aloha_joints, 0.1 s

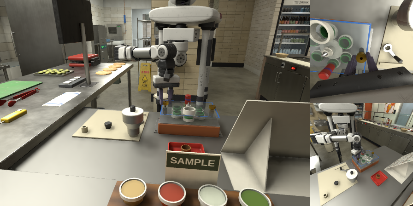R joints 47 95 -81 115 -82 96 -146, 674 79 115, 0 0 -100, 56 -83 0, 28. Torso joints 639. Base. Camera 1449 338 418, -87 -35 -36, -38 93 1
[0.827, 1.650, -1.416, 2.000, -1.430, 1.677, -2.543, 0.26, 0.639, 0.000, 0.000, 0.000]

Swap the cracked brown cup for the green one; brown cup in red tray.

[0.828, 1.644, -1.425, 2.004, -1.439, 1.670, -2.542, 0.17, 0.639, 0.000, 0.000, 0.000]
